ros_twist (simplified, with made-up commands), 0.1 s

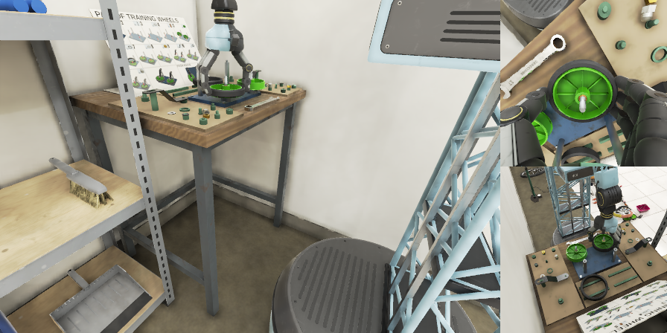R 602 -91 859, 0 0 -100, 66 76 0, 116, tips 0 -72 176, 30 61 178, 0 67 178, -30 61 178. Base. Camera 146 586 1012, 40 -78 -49, -88 -48 3

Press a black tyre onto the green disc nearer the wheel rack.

twist: {linear: {x: 0.001, y: 0.000, z: -0.026}, angular: {x: 0.00, y: 0.00, z: 0.00}}
gripper: {position: 0.101}
thumb: {thumb_x: 0.000, thumb_y: 0.000, thumb_z: 0.000}
index: {index_x: 0.000, index_y: 0.000, index_z: 0.000}
middle: {middle_x: 0.000, middle_y: 0.000, middle_z: 0.000}
ring: {ring_x: 0.000, ring_y: 0.000, ring_z: 0.000}
cmd_vel: {linear: {x: 0.000, y: 0.000}, angular: {z: 0.00}}
